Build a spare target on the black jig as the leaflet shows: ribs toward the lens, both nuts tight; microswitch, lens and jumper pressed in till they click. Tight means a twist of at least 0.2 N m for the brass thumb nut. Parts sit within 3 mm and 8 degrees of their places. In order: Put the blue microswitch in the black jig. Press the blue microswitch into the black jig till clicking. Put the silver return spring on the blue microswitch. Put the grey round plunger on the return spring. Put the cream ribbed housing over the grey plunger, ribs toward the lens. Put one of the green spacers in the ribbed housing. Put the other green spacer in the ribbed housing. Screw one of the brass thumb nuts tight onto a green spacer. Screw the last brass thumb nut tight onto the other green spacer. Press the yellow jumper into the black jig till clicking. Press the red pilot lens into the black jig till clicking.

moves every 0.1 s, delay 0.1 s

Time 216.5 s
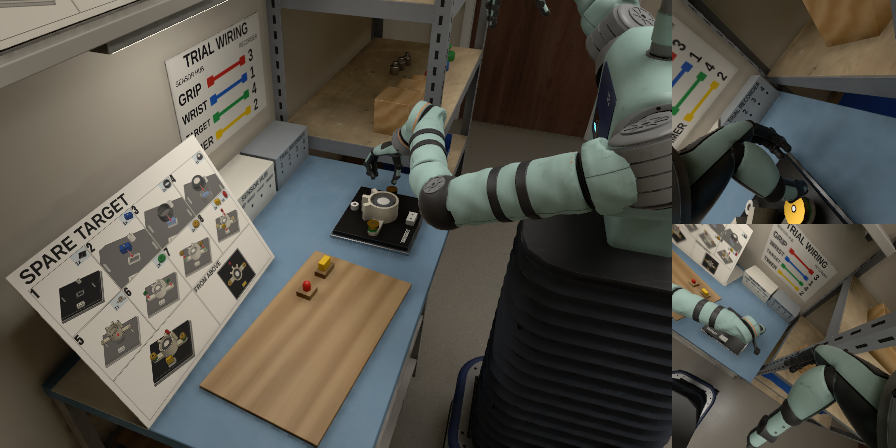C538 R585572507531593483419536547081t513490603i518589604m503590605e622544566 L527665510500600500584500445036t513484604i520435605m505435605e545622422

L508496478500508500500i500498500m500498501
L508501479500508499500
L505508487500505499500
L502511495500503500500t500501500
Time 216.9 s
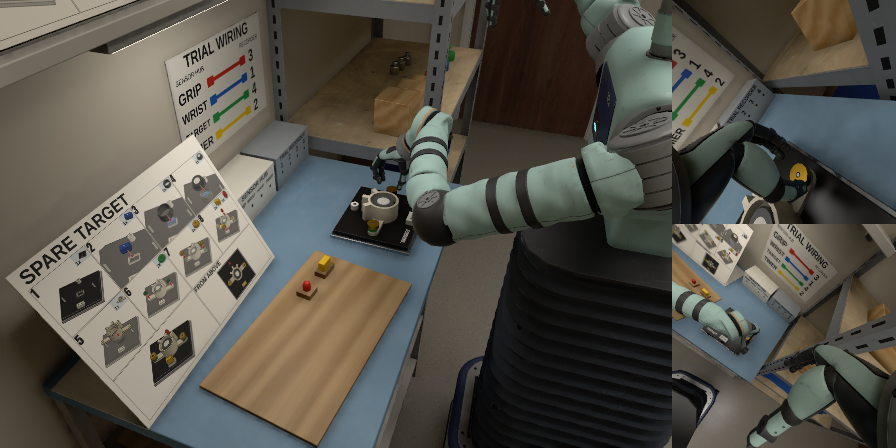C538 R585572506531593483419536547081t513490603i518589604m503590605e622544566 L530666502501600501577500436039t512487604i520435605m505435605e541624412

L501507498
hold
hold
hold
Lt500497500i500503500m500504500
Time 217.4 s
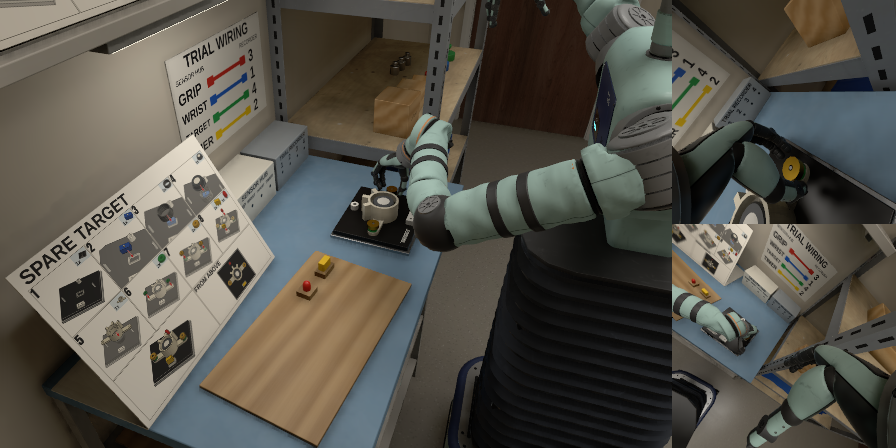C538 R585572507531593483419536547081t513490603i518589604m503590605e622544566 L530668502501600500576500435039t512487604i520435605m505435605e541625411

Lt500491500i500509500m500509500
Lt500488500i500512500m500512500
Lt500489500i500512500m500512500
Lt500502500i500505500m500506500
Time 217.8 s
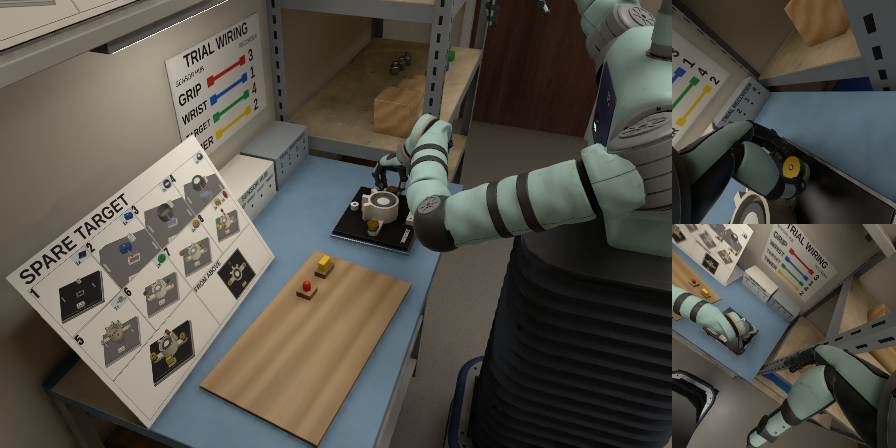C538 R585572506531593483419536547081t513490603i518589604m503590605e622544566 L530668502501600501576500435027t512481605i520442605m505442606e541625411

Lt500499500i500503500
Lt501486496i499505498m500505497
Lt503473491i498510496m499510495
L500499499500502500500t504466486i498513494m499513493
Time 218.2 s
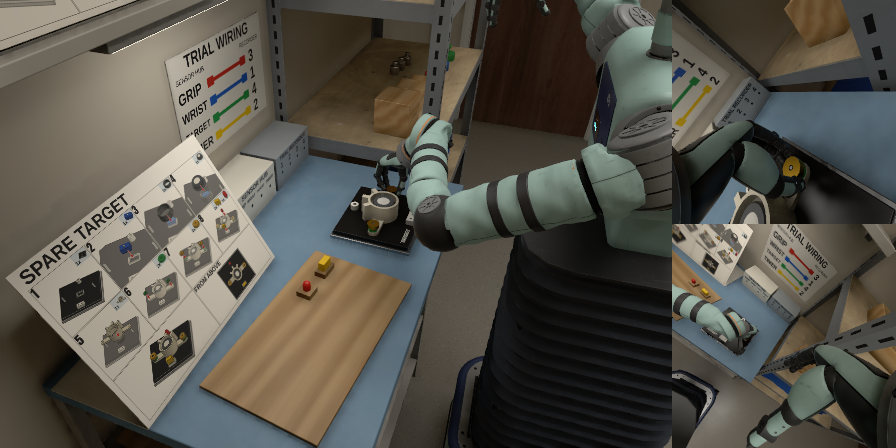C538 R585572507531593483419536547081t513490603i518589604m503590605e622544566 L530668502501600500576500435020t512480605i520447605m505448605e541625411

L500498499500511500500t503468487i498513495
L500498499500519500500i498514495m500513494
L499498499500522500500
L499498499500523500500
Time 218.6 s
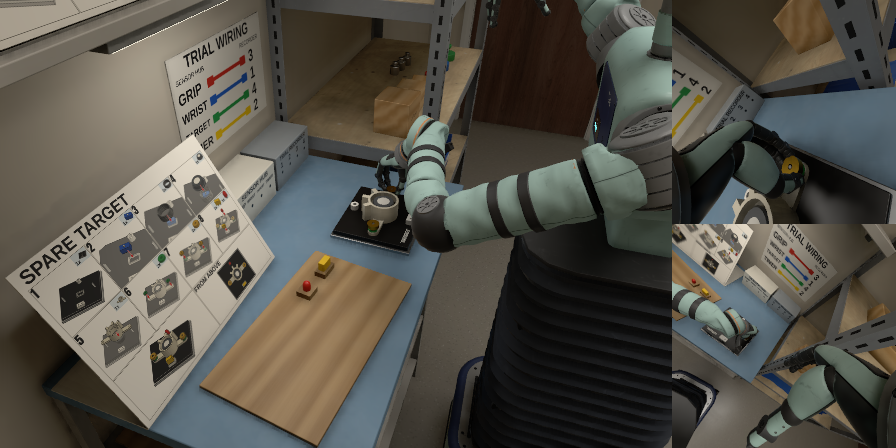C538 R585572506531593483419535547081t513490603i518589604m503590605e622544566 L530668501501600500565499424018t514478604i519447605m505448605e540623409

L500498500501524500500t500469487
L500498500501524500500
L500498499500523500500
L500498499500522500500t498469487
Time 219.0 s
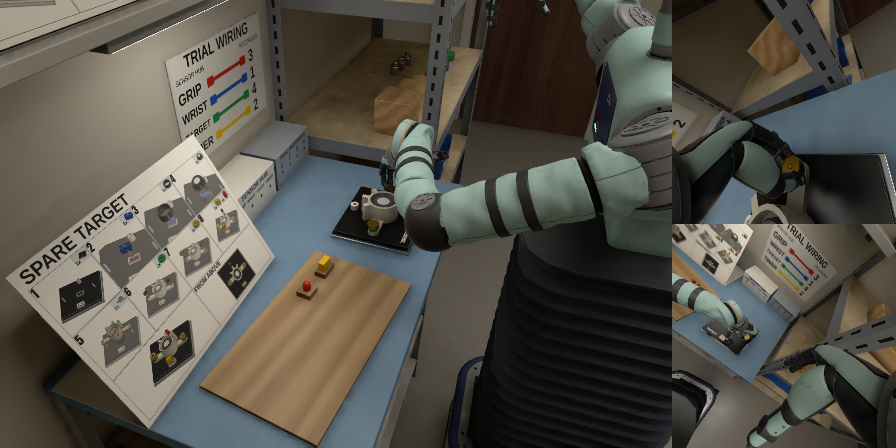C538 R585572506531593483419536547081t513490603i518589604m503590605e622544566 L530668501501600500531500405018t516478604i519447605m506449605e536619405

L500498499500519500500
L500497499500516500500
L500498499500515500500
L500498499501514500500t496470487
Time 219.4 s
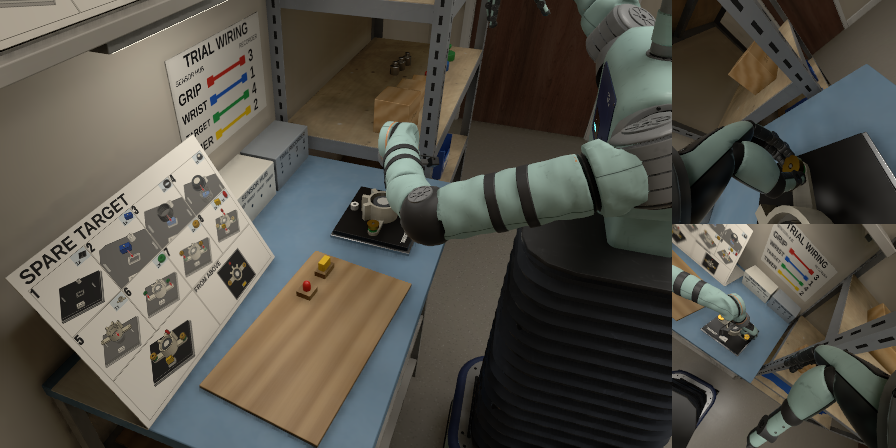C538 R585572507531593483419536547081t513490603i518589604m503590605e622544566 L530668501501600499505499400018t516478604i519447605m506449605e535616406

L500498499501514500500
L499498499500514500500
L499498499500514500500
L500498499500515500500t495470487
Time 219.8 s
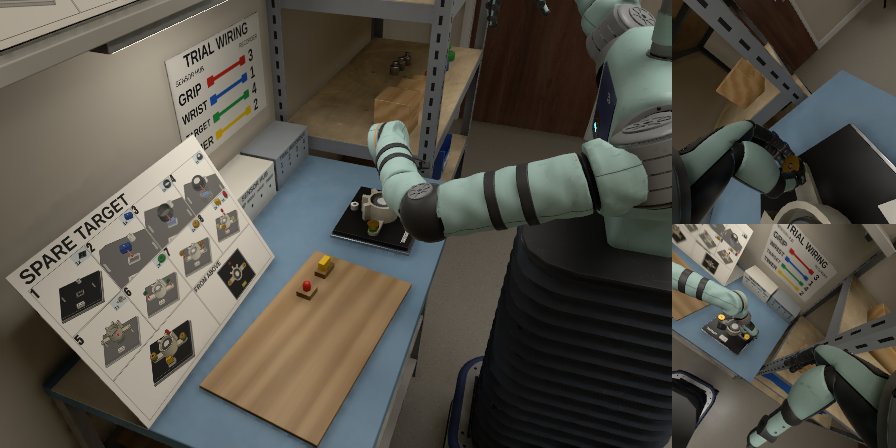C538 R585572506531593483419535547081t513490603i518589604m503590605e622544566 L530668501501600500484500401018t517478604i519447605m506448605e535616407

L500498499500515500500
L500498499500513500500
L500498499500510501500t494470487
L500498499500507501500
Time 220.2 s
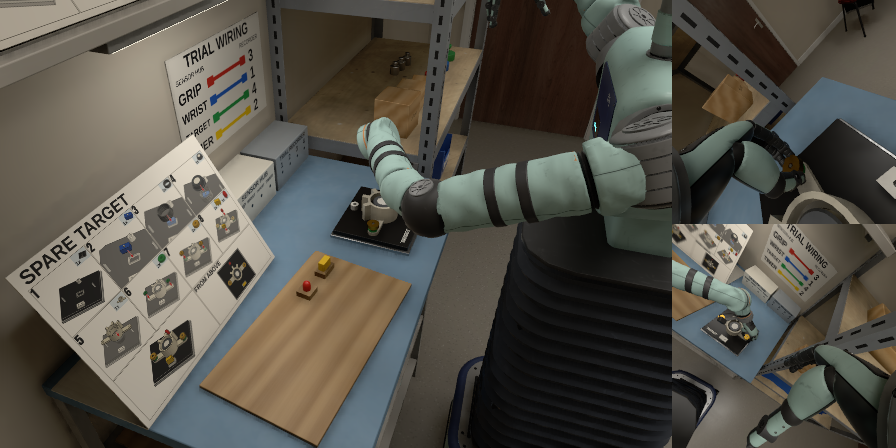C538 R585572507531593483419536547081t513490603i518589604m503590605e622544566 L530668501501600499467500406018t517478604i519447605m506448605e536616409

L500498499500506500500t493470487
L499498499500505500500
L499498499500505500500
L500498499500506500500t492470487i499515494
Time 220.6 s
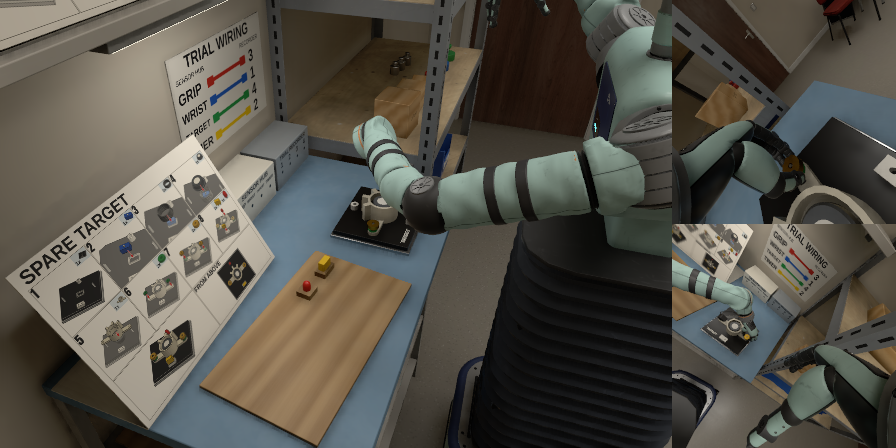C538 R585572506531593483419535547081t513490603i518589604m503590605e622544566 L530668501501600499459500409018t516478604i519447605m506448605e536616411

L500498499500506500500
L499498499500505501500
L499498499500505501500
L500498499500505500500t491470487i497514495
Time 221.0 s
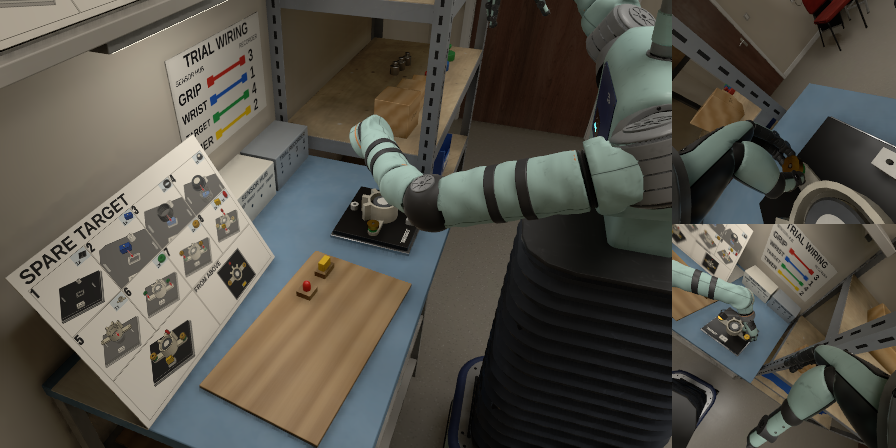C538 R585572506531593483419536547081t513490603i518589604m503590605e622544566 L530668501501600499452500412017t516478604i521447605m506448605e537616413

L500498499500506500500
L501498498500507500500t504476490i496515494
L501498496500498500500t514486495i496516494m499513494
Lt512493499i497515495
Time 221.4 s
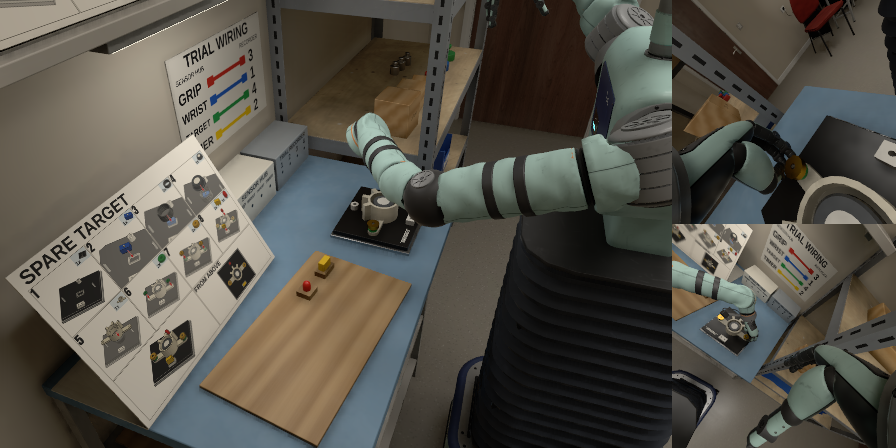C538 R585572507531593483419536547081t513490603i518589604m503590605e622544566 L530668502501600499446500416000t503456595i520450604m506452604e537616414

hold
L499499495
Lt510492497i497516494m497515494
Lt510491496
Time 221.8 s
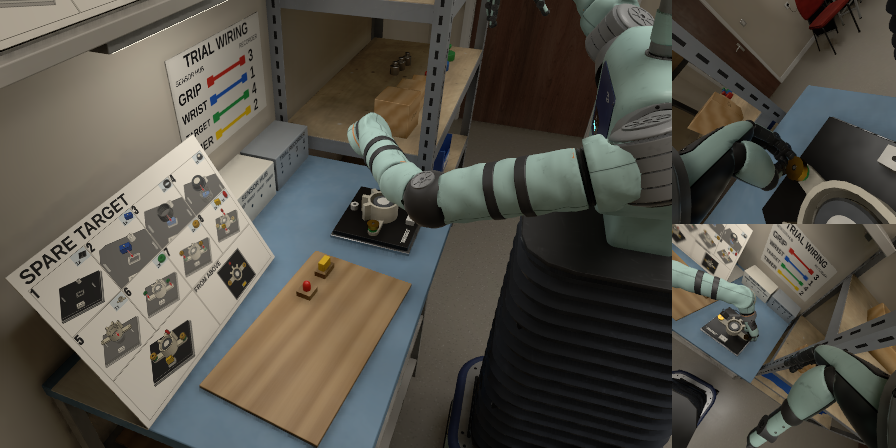C538 R585572507531593483419536547081t513490603i518589604m503590605e622543566 L530668502501600499449500414000t505455597i521450605m508452604e537616414

Lt510494497i496514494m497513494
L499499494t507506503i497504498m499501498
Lt503523507i498490500m500488500
L499500493500500501500t502531507i501485500m501483500
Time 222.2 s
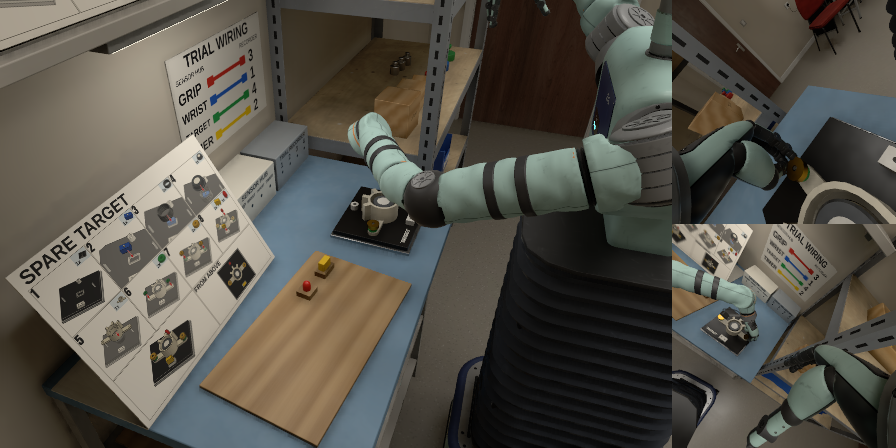C538 R585572507531593483419536547081t513490603i518589604m503590605e622543566 L530667502501600499449500414000t505455597i521450606m506452605e537616414

L499501492t503536507i501484500m500484501
L500503492t507537505i499489500m499490500
L501502495500491500500t513530501i499496500
L500499498499473500500t508507501
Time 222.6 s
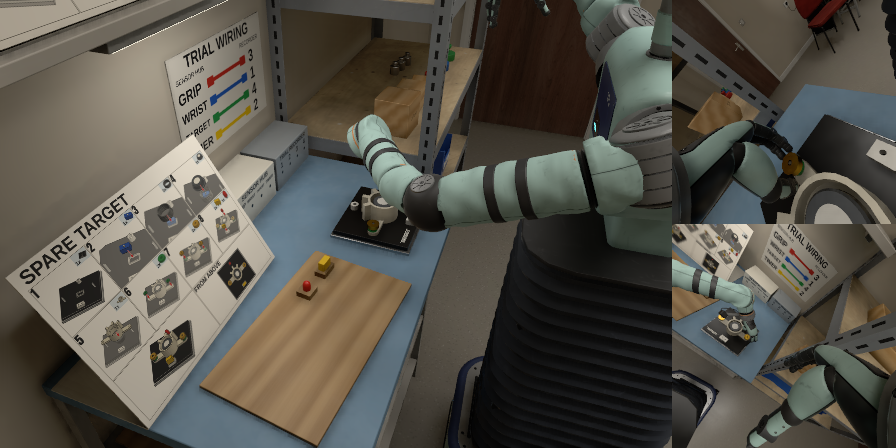C538 R585572506531593483419535547081t513490603i518589604m503590605e622544566 L530668500500600500449500414037t506485604i521435606m506436606e537616412

L500501496499459500500t508501501
L499502493501454500500t504500500
L500505494502454500500t501499500
L500505497502454500500t500499500e508518498
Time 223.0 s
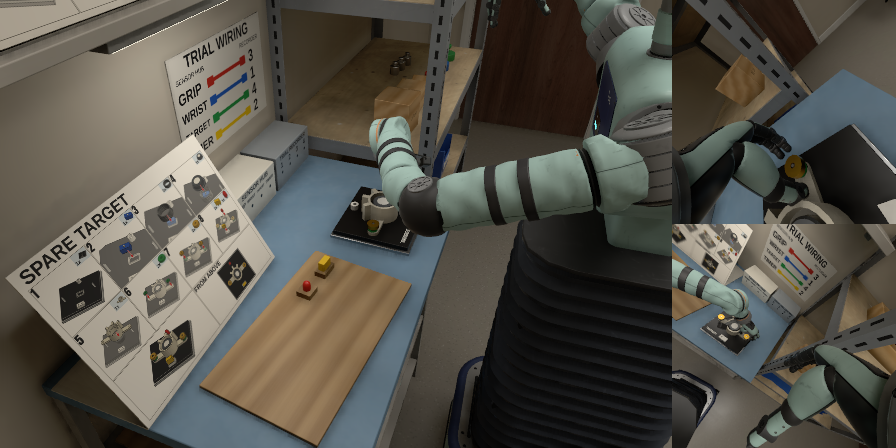C538 R585572507531594483419535547081t513490603i518589604m503590605e622543566 L530667500500600497500497400042t513488605i520434606m505434605e534614405

L499501500503454501500
L501498501502454501500
L503497501501462501500
L502497500501480502500
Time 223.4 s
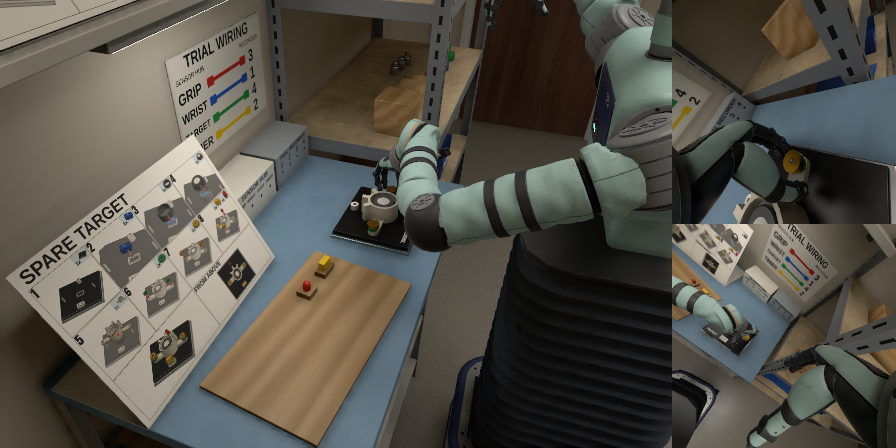C538 R584572506531593483419536547081t513490603i518589604m503590605e622544566 L529669500502600499564498423041t513488605i520434606m505434605e538622407

hold
hold
hold
L501499501500500500500
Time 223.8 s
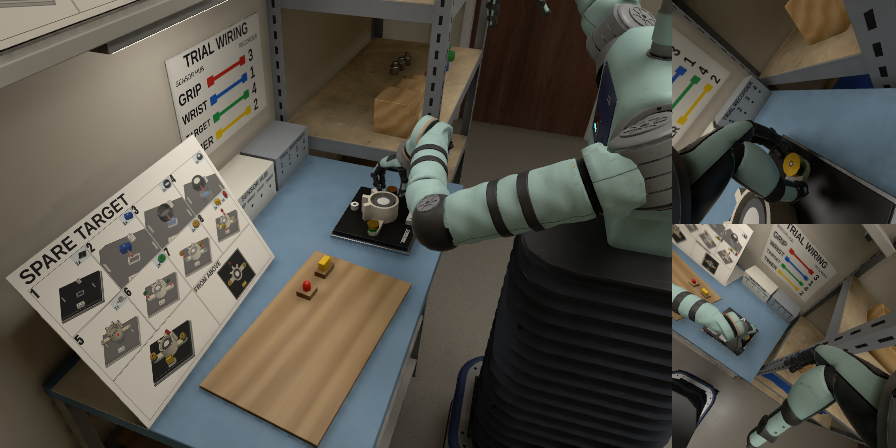C538 R585572506531593483419536547081t513490603i518589604m503590605e622544566 L530668500500600500576500435041t513488605i520434606m505434605e540624410

L502499502
L502498501
hold
hold
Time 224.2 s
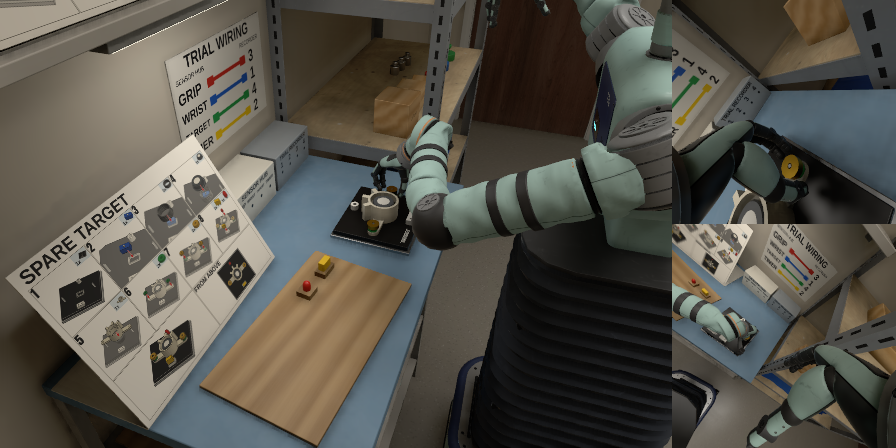C538 R585572507531593483419536547081t513490603i518589604m503590605e622544566 L530668501500600500576500435041t513488605i520434606m505434605e541624411

hold
Lt500494500i500506500m500505500
Lt500489500i500512500m500511500
Lt500488500i500513500m500512500
